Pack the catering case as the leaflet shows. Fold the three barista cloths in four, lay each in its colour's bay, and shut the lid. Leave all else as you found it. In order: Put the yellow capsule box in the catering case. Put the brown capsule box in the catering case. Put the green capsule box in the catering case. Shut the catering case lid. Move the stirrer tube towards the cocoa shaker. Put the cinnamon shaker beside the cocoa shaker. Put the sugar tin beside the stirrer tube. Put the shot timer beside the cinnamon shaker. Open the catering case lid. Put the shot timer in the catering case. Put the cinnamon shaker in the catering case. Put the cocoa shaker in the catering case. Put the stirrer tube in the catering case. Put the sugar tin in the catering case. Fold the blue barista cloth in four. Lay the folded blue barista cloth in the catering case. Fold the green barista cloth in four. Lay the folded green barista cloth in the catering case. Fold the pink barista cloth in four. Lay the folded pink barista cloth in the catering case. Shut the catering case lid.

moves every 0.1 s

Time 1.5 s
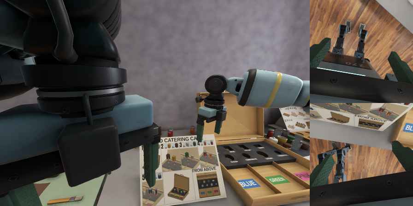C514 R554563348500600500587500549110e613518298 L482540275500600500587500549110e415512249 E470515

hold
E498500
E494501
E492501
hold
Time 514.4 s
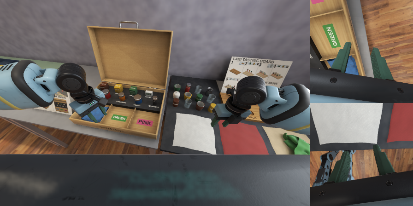C548 R572611311500600500600500500044e635567265 L434603317500600499441499419039e370545279 E500549

B494462505
B493461505
B493461505
B494460505
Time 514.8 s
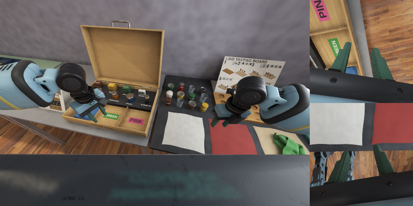C548 R572611311500600500600500500044e633567265 L434603317500600499441499419039e368545279 E500549

B494460505
B493460505
B493459505
B494459505
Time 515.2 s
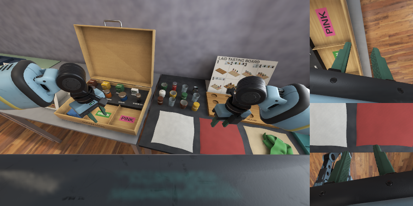C548 R572611311500600500600500500044e635567265 L434603317500600499441499419039e370545278 E500549

B494460505
B493460505
B493460505
B494460505
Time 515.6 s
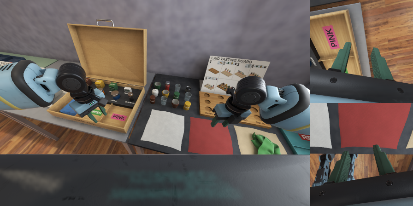C548 R572611311500600500600500500044e635567264 L434603317500600499441499419039e370545278 E500549

B494460505
B494461505
B494462505
B494462505
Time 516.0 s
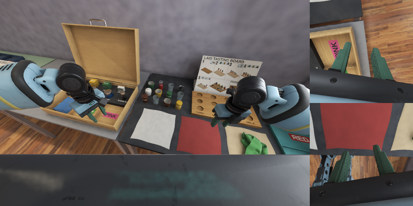C548 R572611311500600500600500500044e634567265 L434603317500600499441499419039e369545279 E500549

B493462505
B494463504
B494464504
B494465505
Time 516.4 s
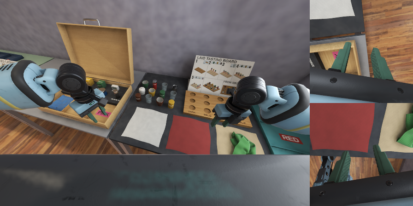C548 R572611311500600500600500500044e634567265 L434603317500600499441499419039e369545279 E500549

B494466505
B495467504
B495468504
B495469504
